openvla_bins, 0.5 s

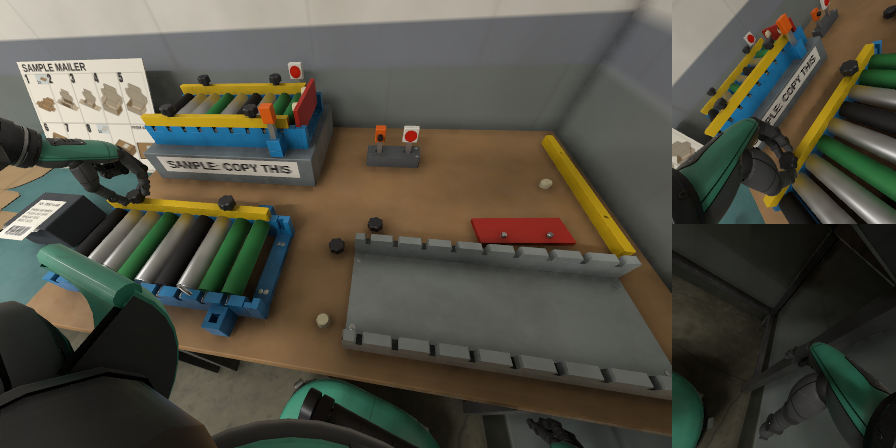R 370 438 444, 7 63 77, 40 -73 56, 96, tips 15 -12 123, 21 106 124, 4 106 125, -13 107 122, -28 104 102. L -403 -60 478, 7 63 77, -57 66 -49, 21, tips 15 -28 124, 25 -64 126, 5 -65 125, -9 -40 60, -21 -40 54. Base. Head 24 42. Camera 1248, -7 -63 -77

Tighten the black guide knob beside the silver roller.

128 128 128 128 128 128 255 128 128 128 128 128 128 128 128 128 128 128 128 128 128 128 128 129 128 129 138 140 16 128 128 128 128 128 128 128 128 128 127 128 127 127 128 126 128 128 128 128 128
